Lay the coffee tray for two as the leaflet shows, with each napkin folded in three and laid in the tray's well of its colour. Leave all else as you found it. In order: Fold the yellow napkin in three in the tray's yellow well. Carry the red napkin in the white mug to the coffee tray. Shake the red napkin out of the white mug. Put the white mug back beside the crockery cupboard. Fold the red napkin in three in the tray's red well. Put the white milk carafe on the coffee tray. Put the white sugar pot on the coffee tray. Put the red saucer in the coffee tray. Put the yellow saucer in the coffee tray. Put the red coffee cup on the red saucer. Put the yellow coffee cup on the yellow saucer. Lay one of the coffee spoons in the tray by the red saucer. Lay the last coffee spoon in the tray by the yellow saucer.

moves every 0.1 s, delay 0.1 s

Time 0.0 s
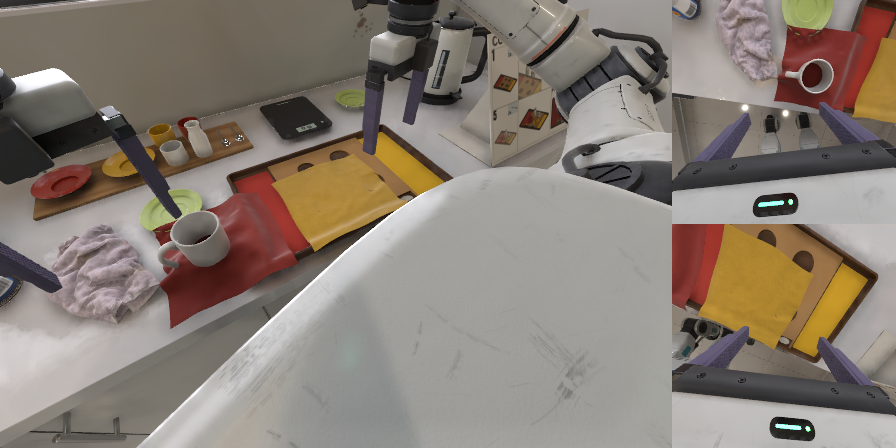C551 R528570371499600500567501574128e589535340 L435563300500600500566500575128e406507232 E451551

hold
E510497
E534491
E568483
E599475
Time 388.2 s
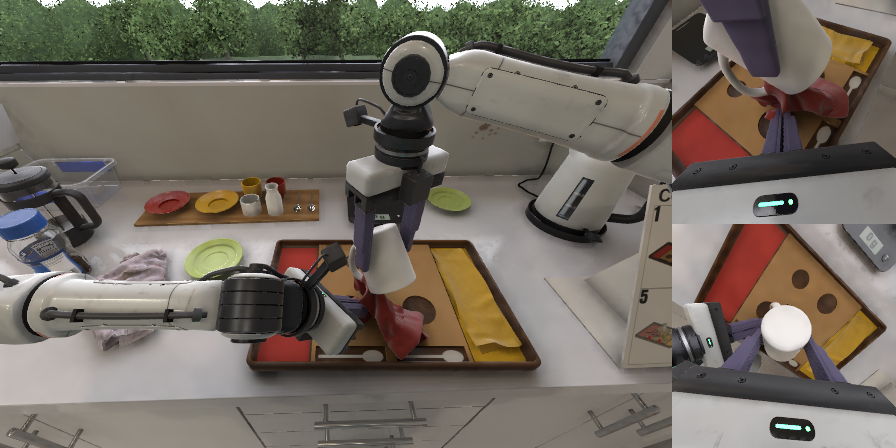C539 R519580327499600501586501550076e588527298 L513610322551573546567500426002e403559286 E497539

R502503499 L497505500
R502504500 L497503500
R502505500
R501506500 L498500501
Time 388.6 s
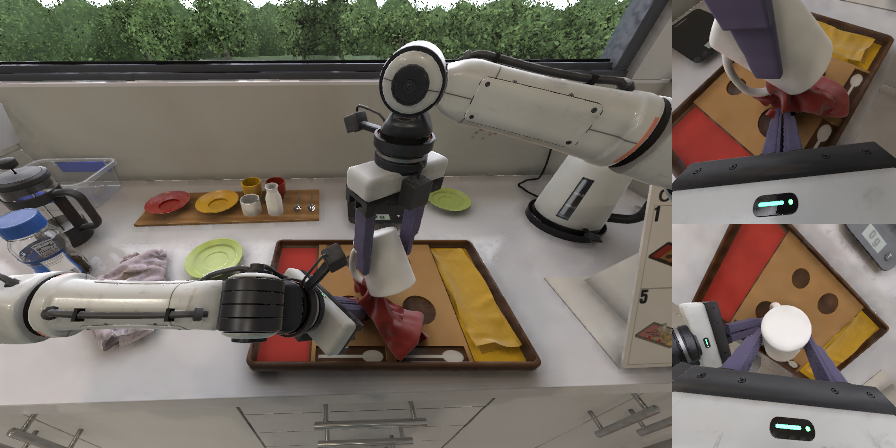C539 R520582327499600500586501550076e588528298 L512611322550574545567500426002e403559286 E497539

R501506499
R501504499
hold
hold
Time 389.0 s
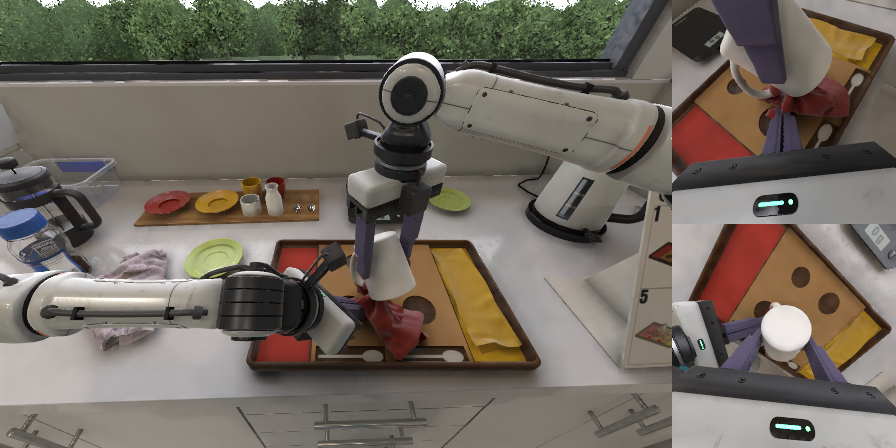C539 R520584327499600500586501550076e589529298 L512611322549574546568500426002e403559286 E497539

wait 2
R500500500500498501500
R500500501501497502500
R500501503502494503500 L500499499
R500502504503492505500 L499498499
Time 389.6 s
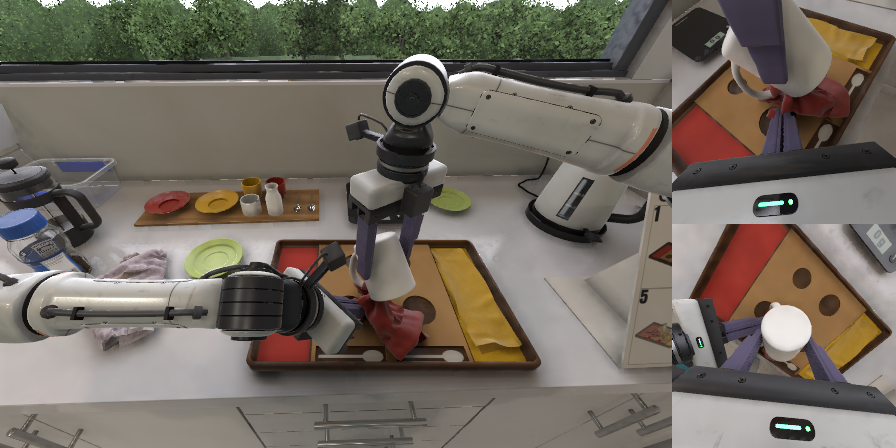C539 R520585327497600501584502555076e590530298 L512611322549574545568500426002e403559286 E497539

R501503505503491506500 L499498499
R501504505503490506500 L499499499
R501504505504490506500 L499499499
R501503504504490506500 L499499498
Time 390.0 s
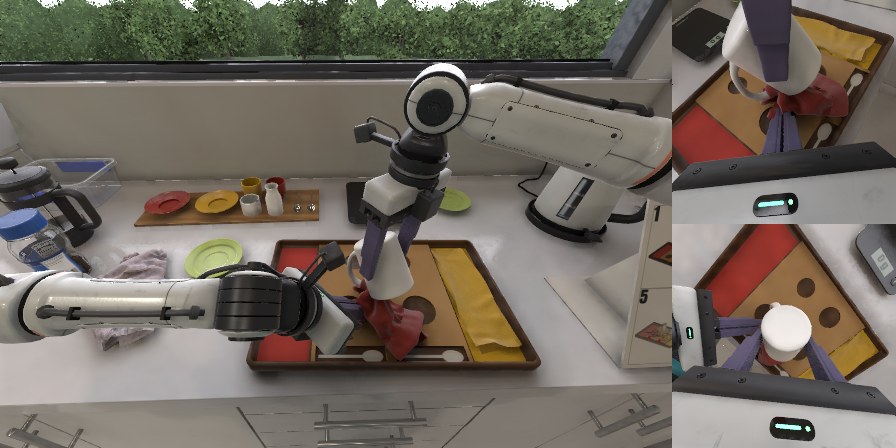C539 R520587330487599505574506567076e596533295 L512610322549574545568500426002e402559286 E497539

R501503504503490506500e513504493 L499498498
R501503505503490506500 L499498499
R501503505504491506500 L499499499
R501503505504491506500 L499499499
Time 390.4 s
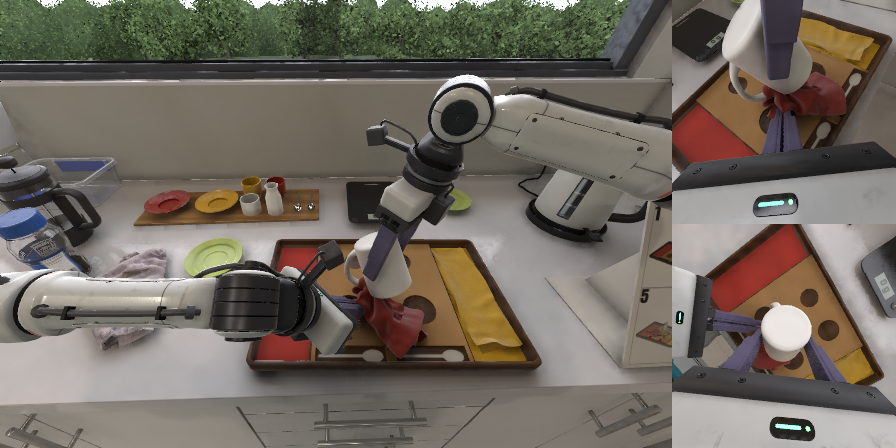C539 R521588331477597507563509577076e602536292 L511609321549574545568500426002e402558286 E497539

R502503505503490506500 L498499498
R502503505503490505500 L498499498
R502504505504490505500
R502504505505491505500 L498499498
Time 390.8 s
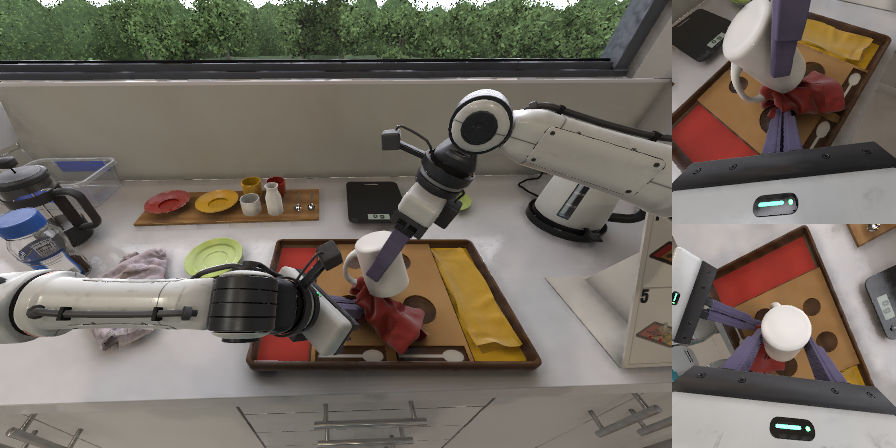C539 R520590333466594506548512587076e606540289 L511609321549574546568500426002e402558286 E497539

R504504505505491505500 L498499497
R505504506505490505500
R505505507505491504500 L498500497500499500500
R506506507506491504500 L498500496500498500500
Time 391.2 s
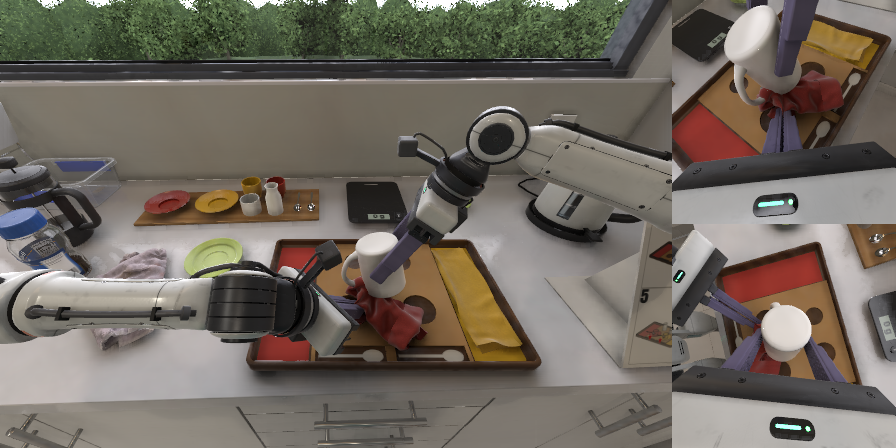C539 R521592334455589504533512593076e610544286 L511609321549574546568500427002e402558286 E497539

R507506506506491503500 L498499495499498500500
R506505506506491504500 L498499495
R506506507506492505500 L499501495499499500500
R506506507506492505500 L499501495
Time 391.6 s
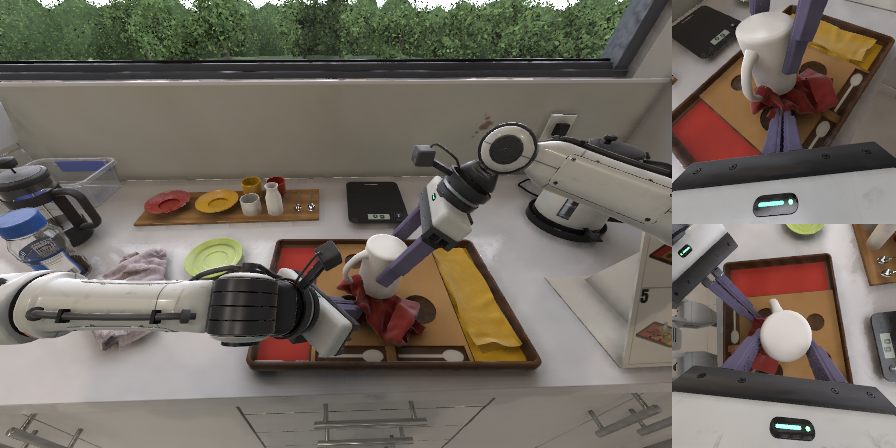C539 R522594335447585501517509598076e613548283 L510609320547575547570500429002e402559286 E497539

R506506506506492504500 L499500495500499501500
R506506506506492504500 L498500495500498501500
R506505506505492504500 L498501495499498500500
R506505506505493504500 L498501495499499500500
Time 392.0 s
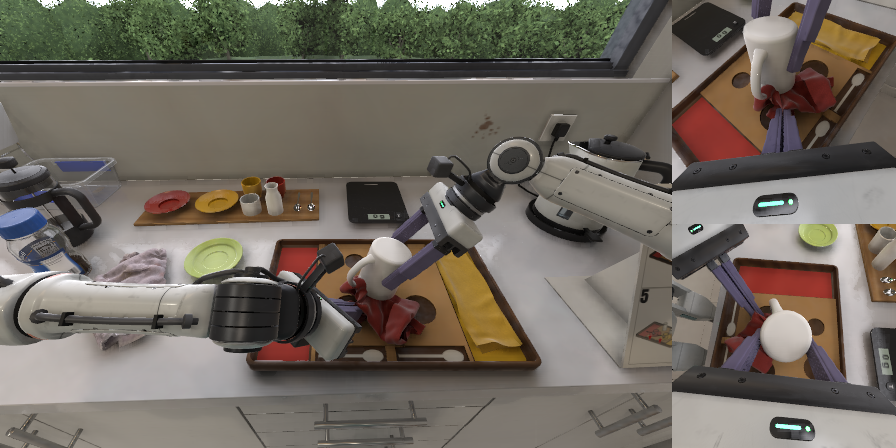C539 R523597335440580498502505600076e614552281 L510609320546575548572500431002e403559286 E497539

R505504505504495502500e502501497
R504502504503497501500e501498499 L499500496500499500500
hold
hold
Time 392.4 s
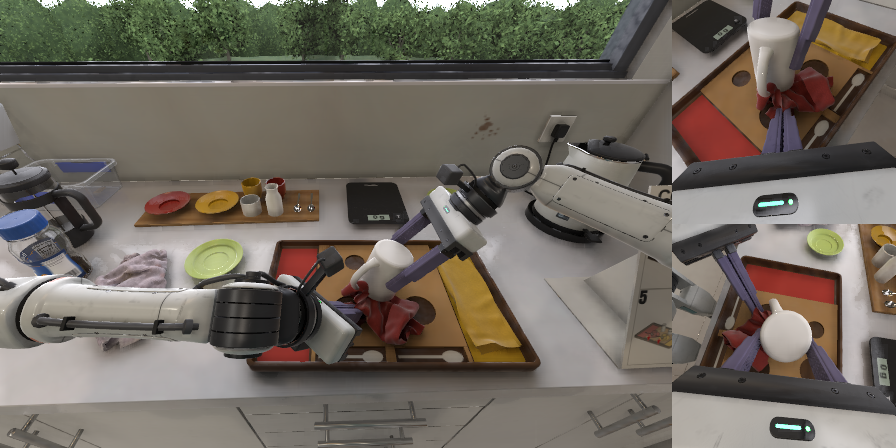C539 R525601335437577495495502600076e616555280 L511612318545575549574500432002e405562285 E497539

hold
R503500503502501497500
R502501503502501496500
R500502502502501494500 L499500497
R499502501502502492500
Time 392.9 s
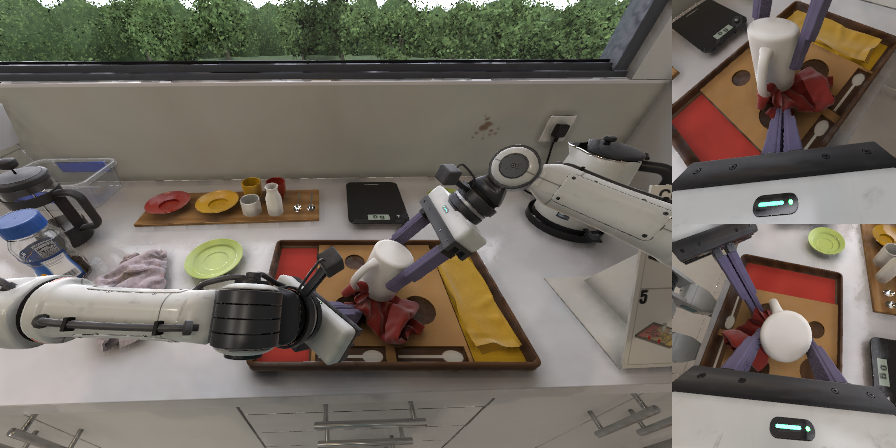C539 R525601335438579495495502600076e615555281 L511612318545575549574500432002e405562285 E497539

R499502501503502490500
R499502501503501490500
R498503501502501491500
R499502501502501491500
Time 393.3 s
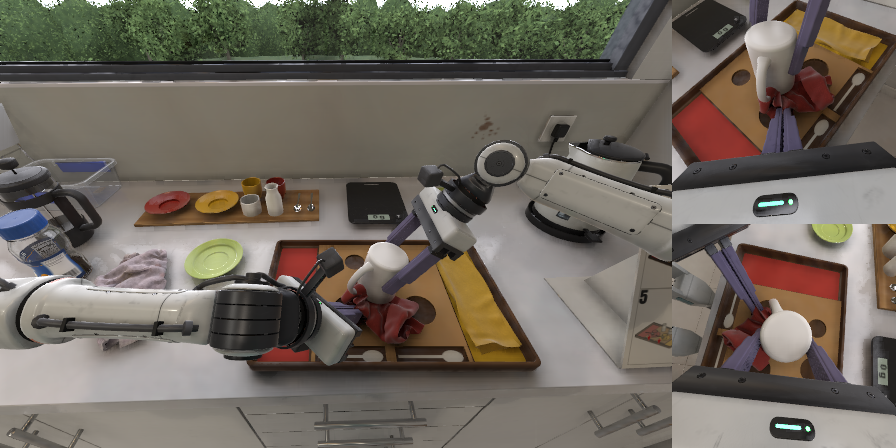C539 R523602334448586497495500600076e612552285 L511612318544575549574500432002e405562285 E497539

R500501501502501493500
R500501501501501495500
hold
hold
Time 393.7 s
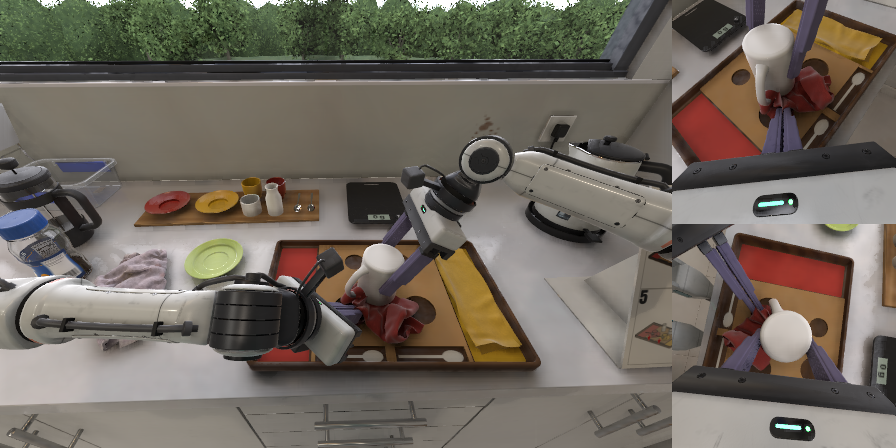C539 R522603334455589498496500600076e610551287 L511612318544575549574500432002e405562285 E497539

hold
R502501502
R502502502
R502502502
R502503502
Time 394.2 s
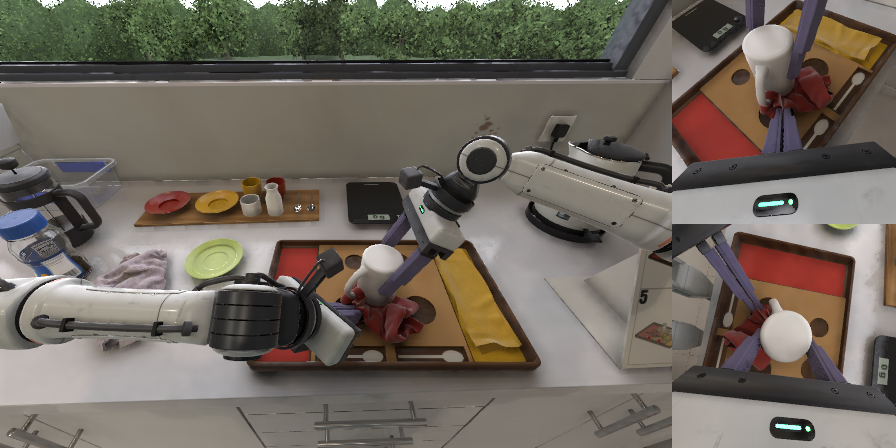C539 R522603334455589498496500600076e610551287 L510612318544575549574500432002e404562284 E497539

R502503502
R502503502
R502504502
R502505502
R501499501500500500500 L500500500500500500500
R501499501501500499500
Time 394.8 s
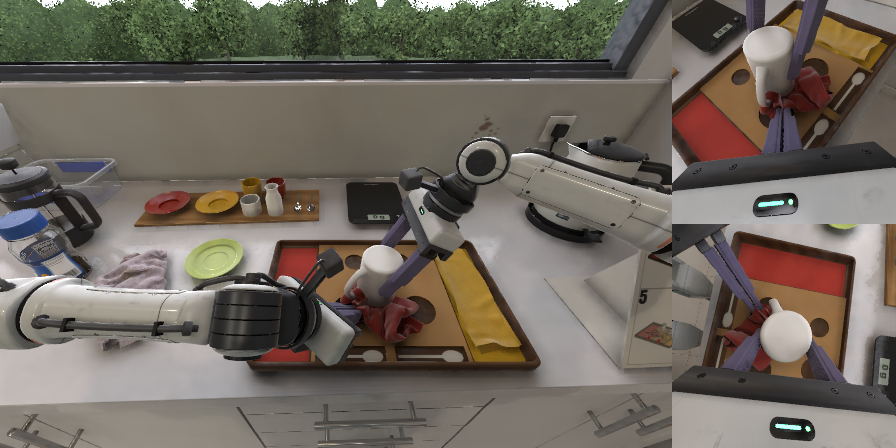C539 R521601333455589498497501600076e609549285 L510610318545575548573500432002e403560286 E497539

hold
hold
R501500501
hold
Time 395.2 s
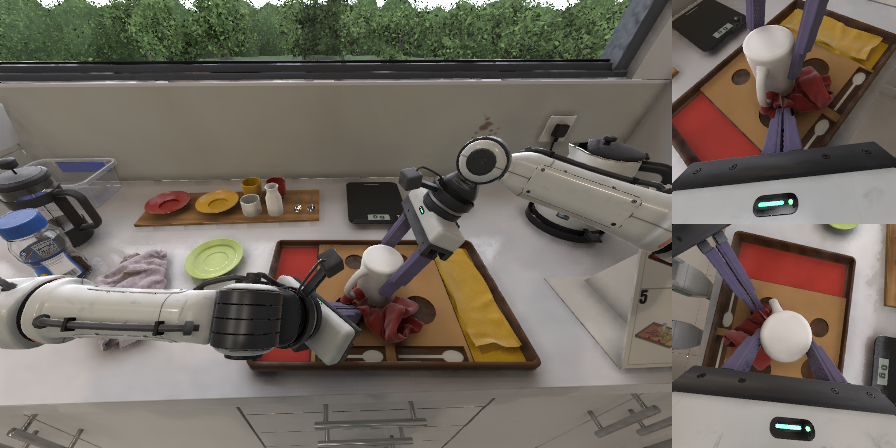C539 R521601335455589498496500600076e608549287 L509610319544575548573500432002e403560286 E497539

R502501502501501499514
L501499500
R502500502501501499524 L502499501
L502499501
L502499501
L502500501
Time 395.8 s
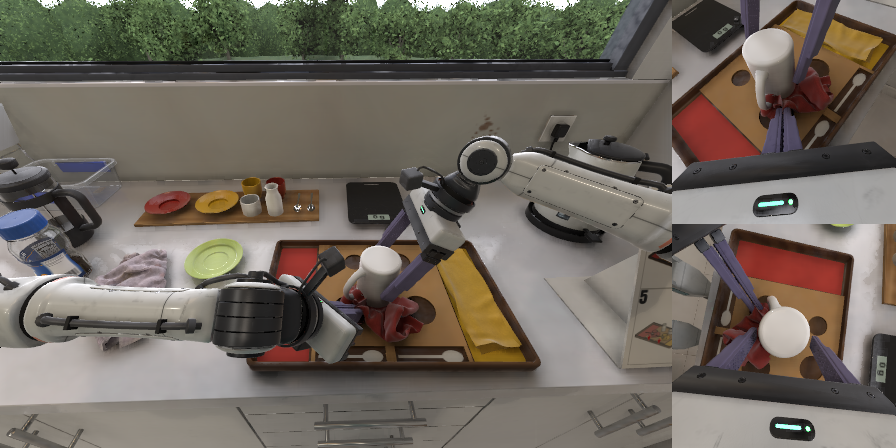C539 R523603334456590499496499600100e610551286 L511612319544575549574500432002e405562285 E497539

hold
L500500500
hold
R499501500500500499500
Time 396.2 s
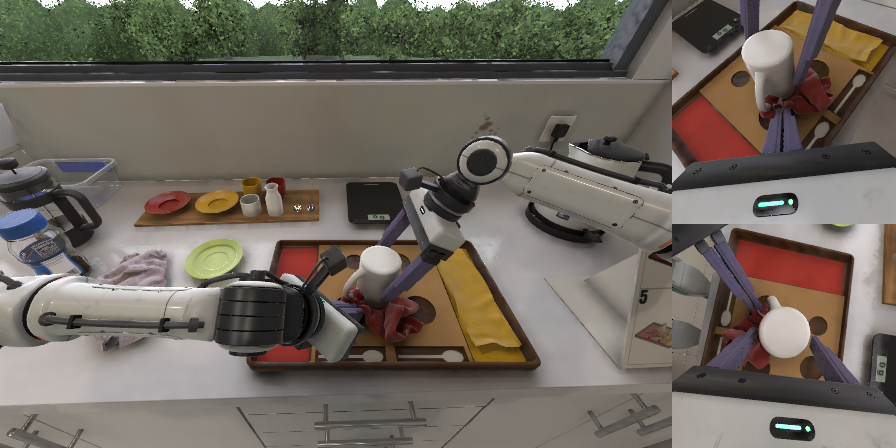C539 R523603334456590499496499600100e610551286 L511612319544575549574500432002e405562285 E497539

R500501500500501498500
R500501500499503497500
R500502500498506495500
R500503500498508493500
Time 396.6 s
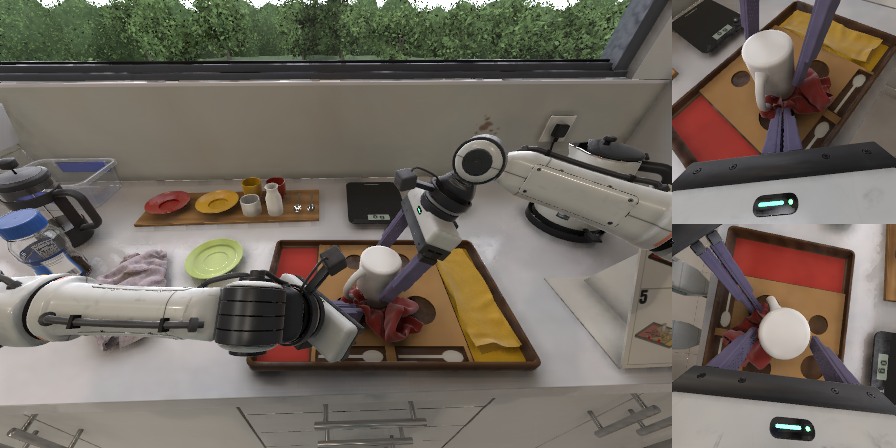C539 R522604334460592500501500600100e608550288 L511612319544575549574500432002e405562285 E497539

R499503500498509491500
R499503500498510491500
R500503500498510491500
R500503500498510491500
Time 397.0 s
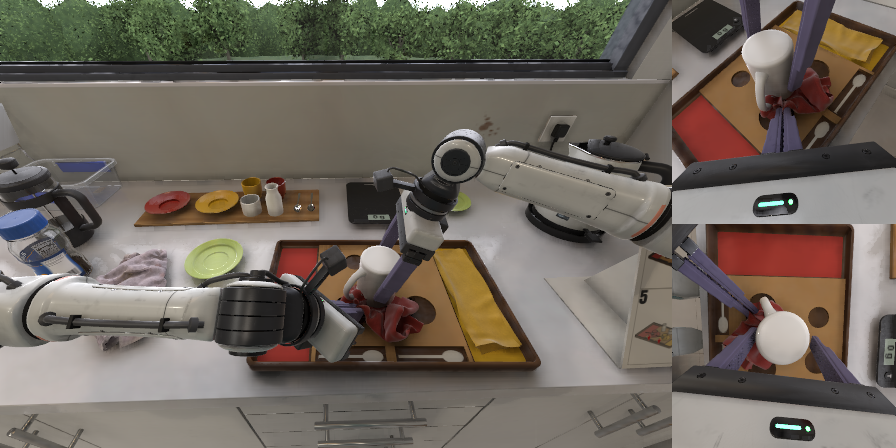C539 R522605334473596502516503599100e603548292 L511612319544575549574500432002e406562285 E497539

R500503500498510491500
R500503500497510491500
R500502500497510490500
R499502499498510491500
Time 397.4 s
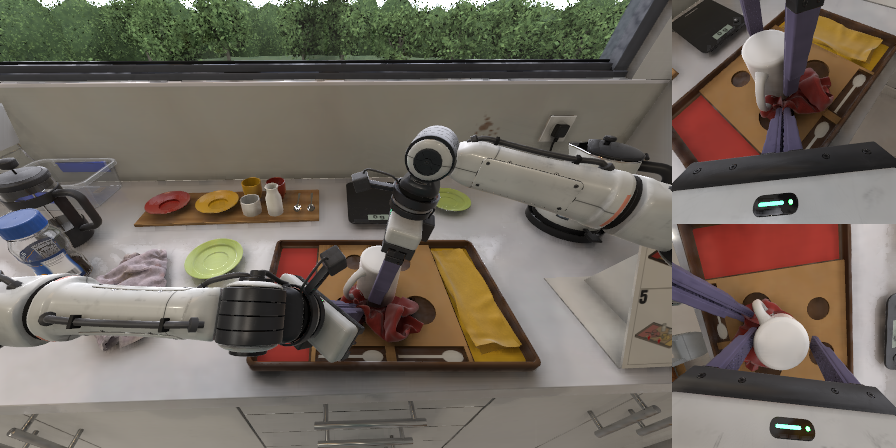C539 R522604334487599501533503595100e595543295 L511610319545575548573500431002e404559286 E497539

R499503499498509492500
R500503500498508492500
R500501500499506494500
R500500500500503497500
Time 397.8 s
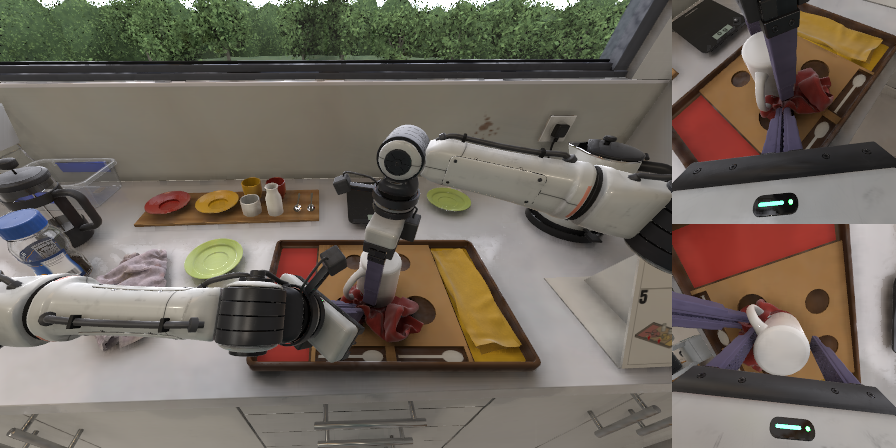C539 R522608334498600500543501590100e589544299 L511612319544575549574500432002e405562285 E497539

R500501500500501499500
hold
hold
hold
R500500499500500500460
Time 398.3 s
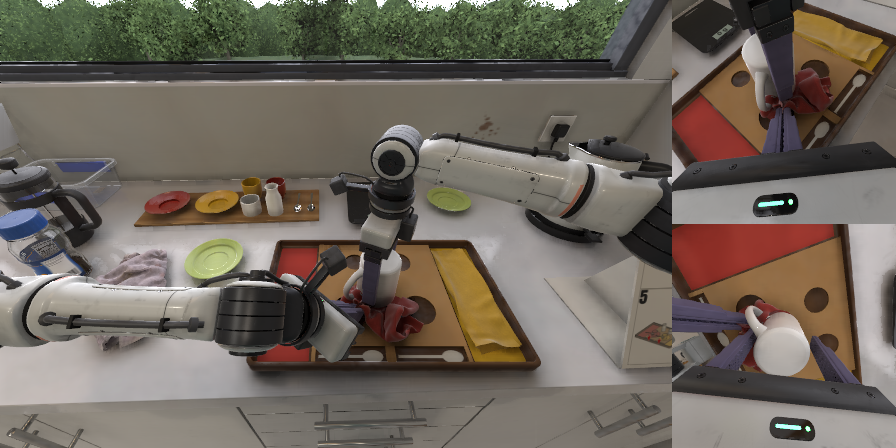C539 R522608334499600500544501590100e589544299 L511612319544575549574500432002e405562285 E497539

R500500500500500500460
R500500500500500500460
R500500500500500500460
R501500501500500500490
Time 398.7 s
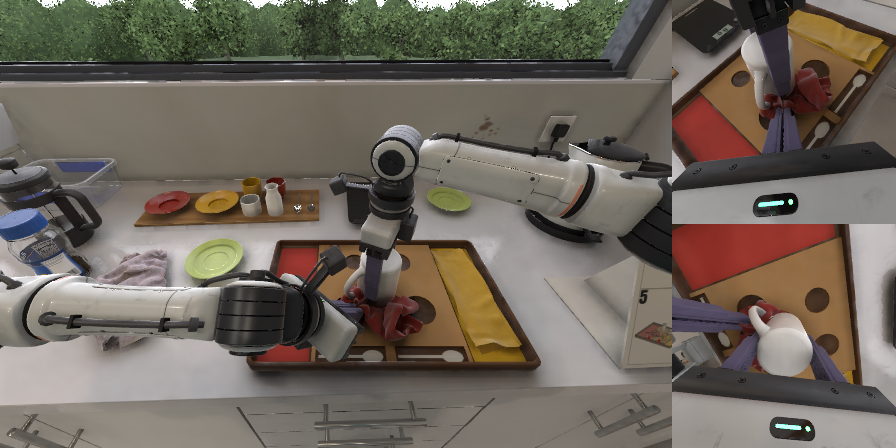C539 R521605334499600499545501589077e588541298 L511610319545575548573500431002e404559286 E497539

R500500500500500500490
R500500500500500500490
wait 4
R501499501 L499500499
L498500498
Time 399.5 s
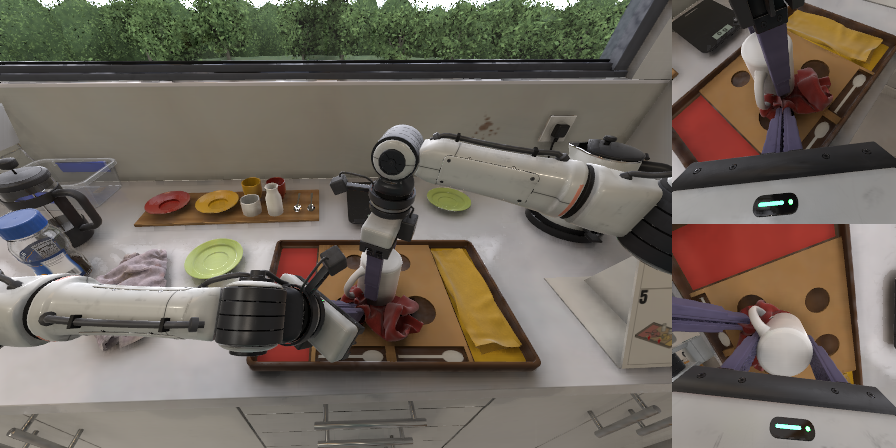C539 R522608334499600499544502590077e589544299 L511612319544575549574500432002e405562285 E497539

R502499502 L497499497
L497499497
R503499503 L497499497
L497499496
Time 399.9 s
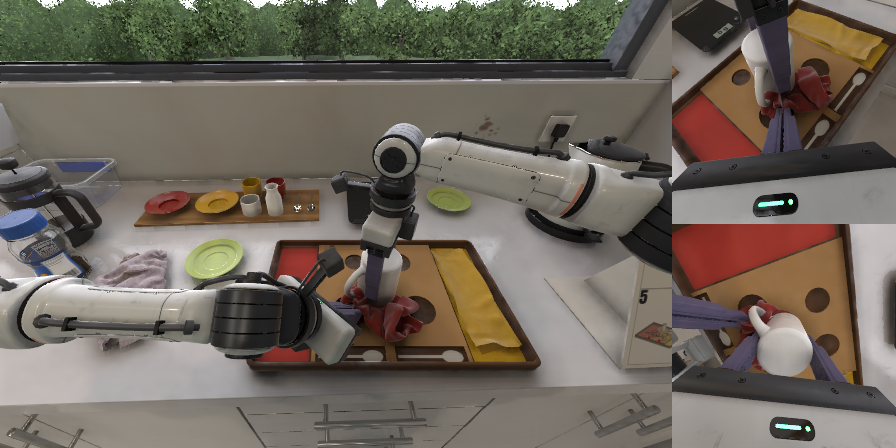C539 R521605335498600498544503590077e587542300 L509610319544575549573500432002e403560286 E497539

R504499504 L497499495
R504499504 L497499495
R504499505 L496499495
R505499505 L496500494
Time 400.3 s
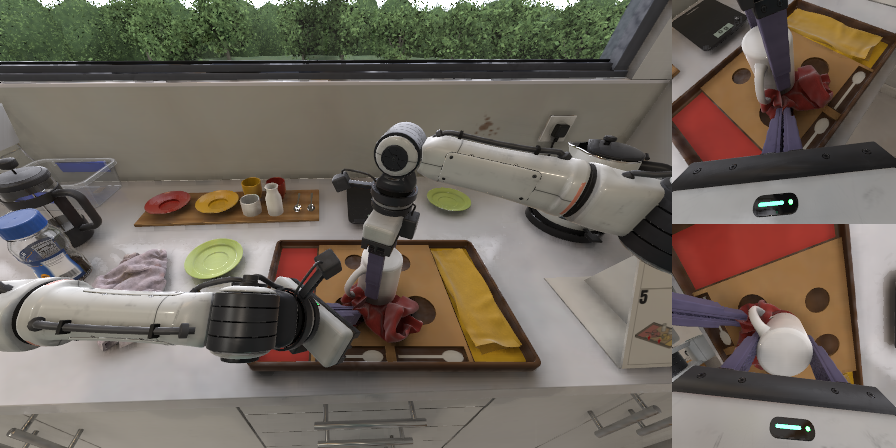C539 R521605335497600497544504590077e588542300 L508610319545575549573501432002e402560285 E497539

R505499505 L496500494
R506499506 L496500493
R506499507 L495500493
R507499507 L495500493
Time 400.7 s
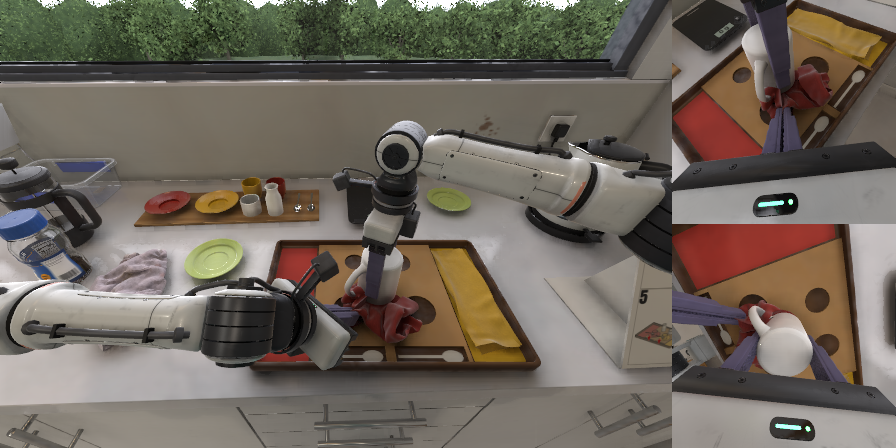C539 R522607334497600496543505590077e589544299 L509612317545575549574501432002e403562283 E497539

R507499507 L495500492
R508499508 L495501491
hold
hold
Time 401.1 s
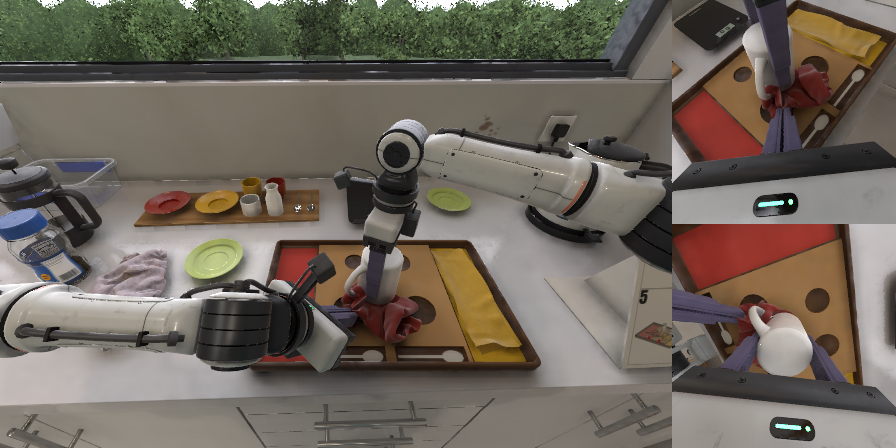C539 R522606334496600496543505590077e589544299 L508612317545574550574501433002e402563283 E497539

R506498504504503497500e501493500 L498501494
R503497500504504497500 L499501496
R500494494504506497500 L500501498499501500500
R497491489503509498500 L501501500499502499500
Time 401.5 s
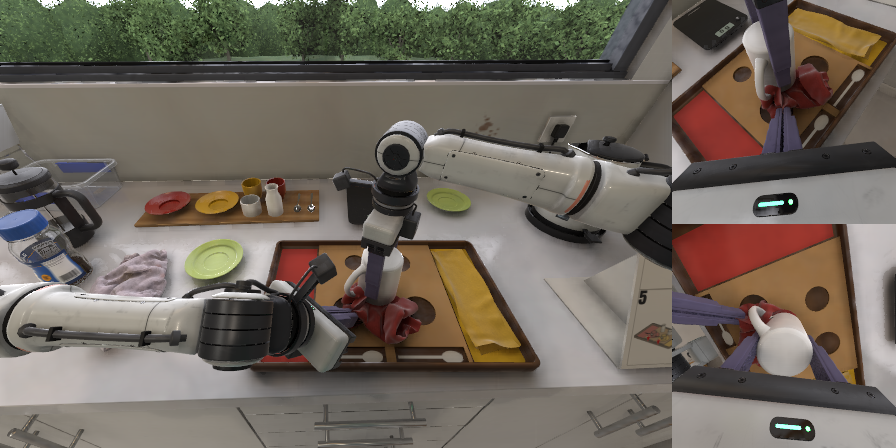C539 R522606333498600499548502588077e590542299 L509613317545575549573501432002e402563283 E497539

R494488487501510500500 L501501500500502499500
R494488487500510501500
R494488488500510501500 L501501500501501499500
R494487488500510500500 L500501499501502498500
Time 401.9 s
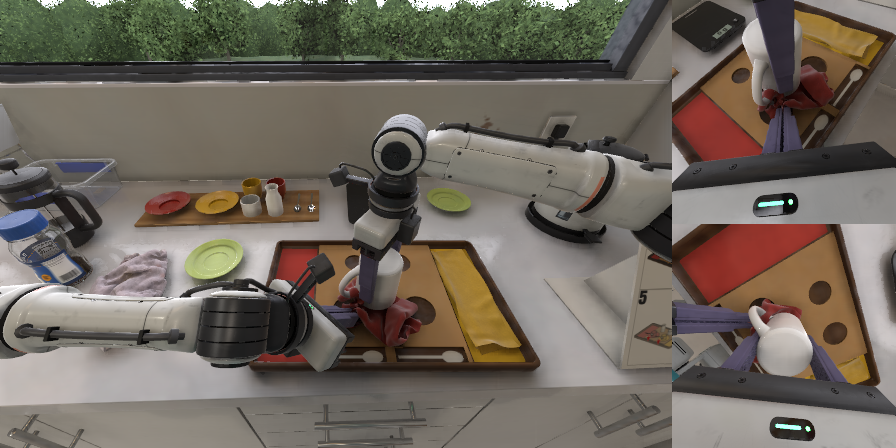C539 R520601328498600501561500579077e590540298 L509613317547574549572500430002e401563282 E497539

R493488489500509500500 L500502499502502497500
R493489489500508501500 L500502500502501497500
R492490490500506501500
R492491491499504500500 L500501499500500500500
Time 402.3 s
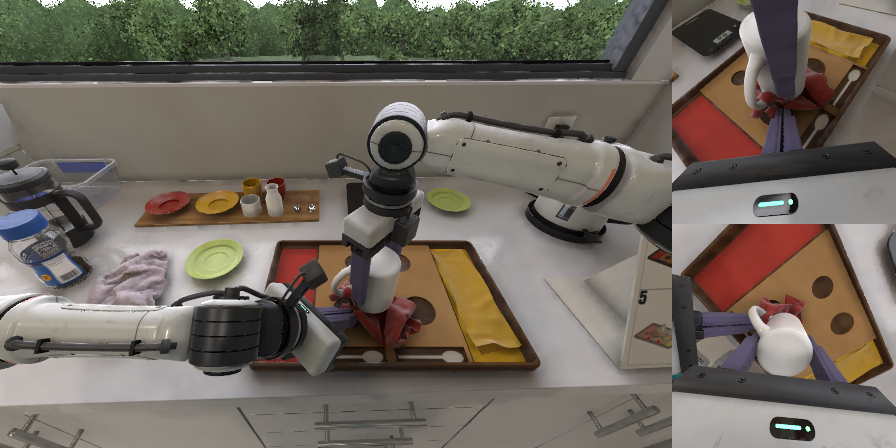C539 R517597323498600502570500571077e589538299 L509613317551571550571499429002e399565280 E497539

R493493493499502500500
R495494495500501501500
hold
hold
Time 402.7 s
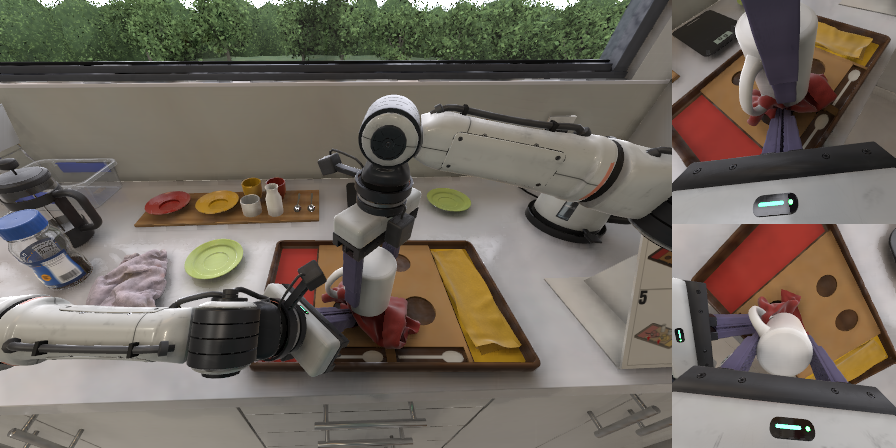C539 R515595321499600501572500570077e588537299 L509613317550570550571500429002e399565280 E497539

hold
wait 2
R499496500 L501502500
R499495500
R498494500
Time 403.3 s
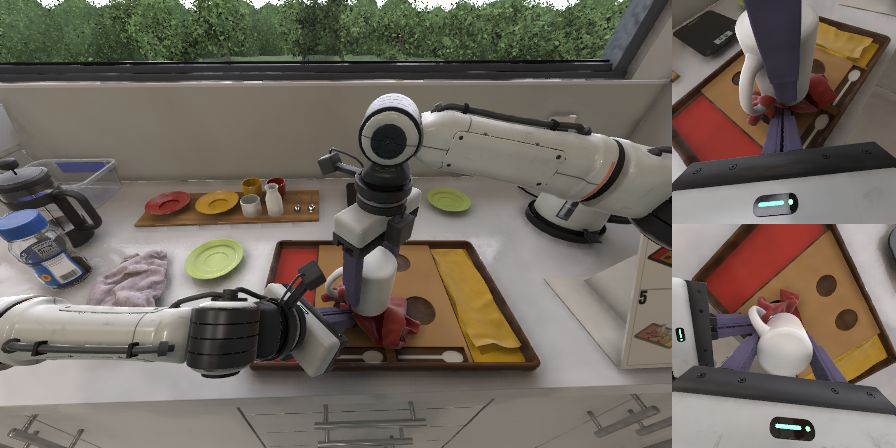C539 R515595321499600501572500570077e587537299 L509613317550570550571500429002e399565280 E497539

R498494501 L501503500
R499494501
R498494500 L501503499
R498493500
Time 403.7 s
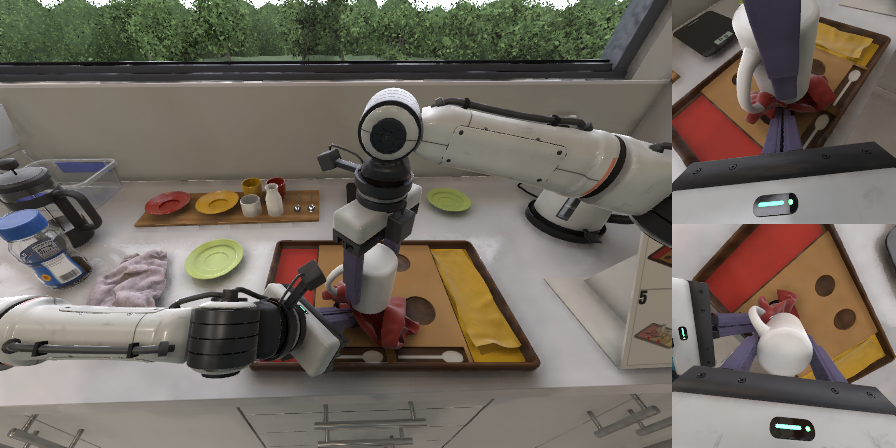C539 R515593321499600501572500570077e587536299 L509613317551570550571500429002e399565280 E497539

R498493501 L501504499
R498492501
R498492501 L501505499
R498492501
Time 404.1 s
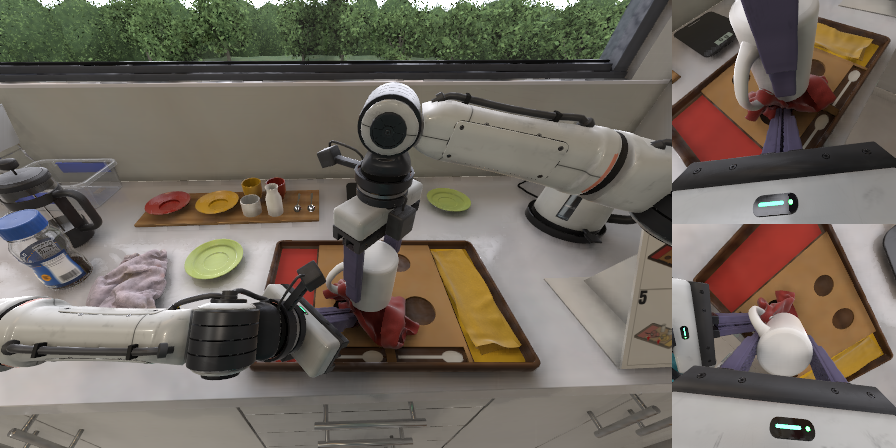C539 R516592321500600501572499570076e587536299 L509613317551570551571500429002e399565280 E497539

R497491501 L501506499
R497491501
R496491501
R497492501
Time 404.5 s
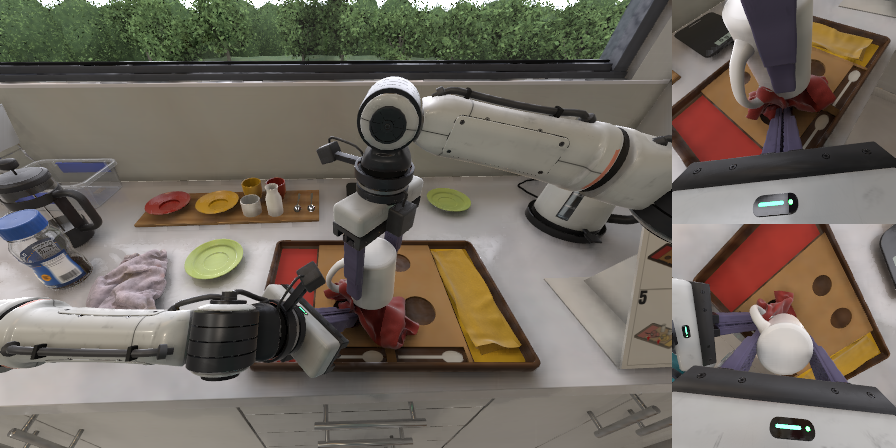C539 R516591322500600501572499570076e587535299 L509613317551570551571500429002e399565280 E497539

R498495501
R497495501
L500506499
R498494500500500502500
R498494499
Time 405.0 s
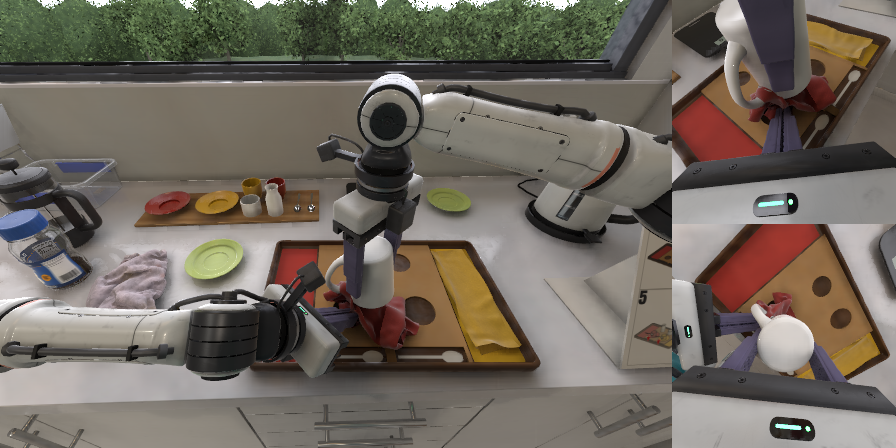C539 R516590322500600501572499570076e586535299 L509613317551570551571500429002e399565280 E497539

R499493499
R499493499
R499493499 L500507499
R499492498
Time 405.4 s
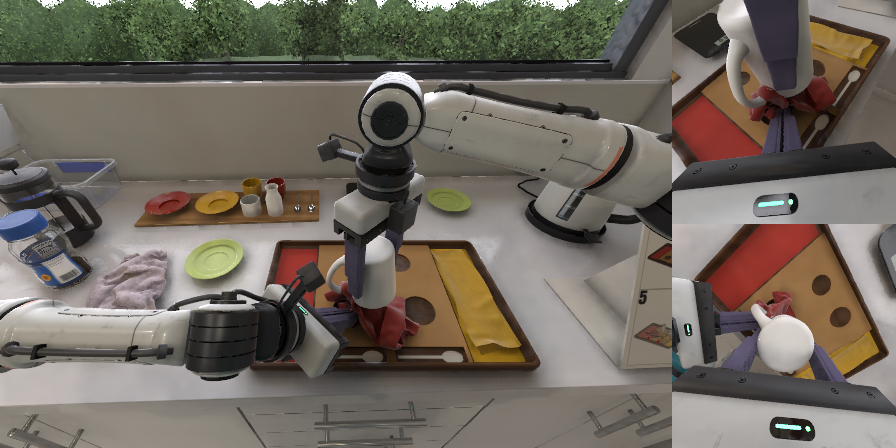C539 R516590321501600502572499570076e587535299 L509613317551569551571500429002e398565280 E497539

R499492498
R499492498
R499491498 L500508499
R500491498
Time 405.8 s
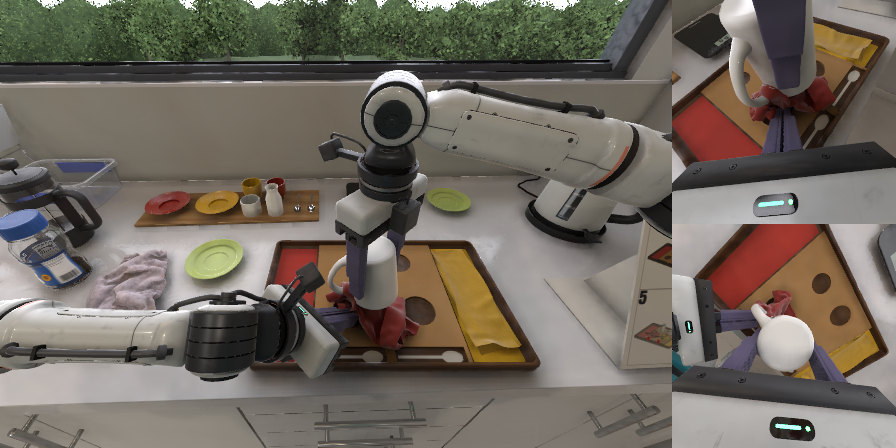C539 R517589321501600502572498569076e587534299 L509613317551569551570500429002e398565279 E497539

R500491499
R499492499
hold
L499509500
